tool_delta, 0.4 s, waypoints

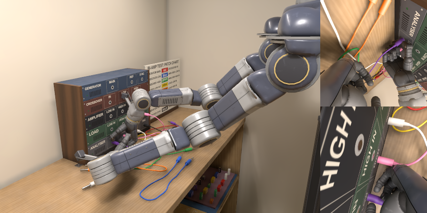R -198 456 988, -75 60 -26, 36 71 61, 12, tips 18 28 106, 18 66 108, 7 43 74, -10 40 66, -21 39 60. L -107 377 852, 32 -41 85, 0 -90 -44, 11, tips 18 -28 106, 17 -66 108, 7 -43 75, -10 -40 66, -21 -39 59. Base. Camera 1311, 0 28 96, 100 1 0

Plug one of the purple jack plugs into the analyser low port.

R500501457495500500499t499501500i500501500m499500501r500500500l500500499 L501500499500500500501t500500500i500500500m500500500l500500500 B500500501
